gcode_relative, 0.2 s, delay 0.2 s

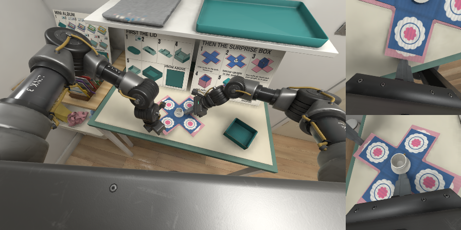R 508 -51 25, 1 65 -76, 100 0 1, 0. L 387 100 30, 9 -8 -99, -67 -74 0, 0. Base. Head 3 59. Camera 114 4 634, 52 3 -85, 6 -100 0

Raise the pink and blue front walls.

T2 G91 G1 X6.0 Y-6.1 Z11.4 A-5.5 B-5.9 C0.7 S0.3
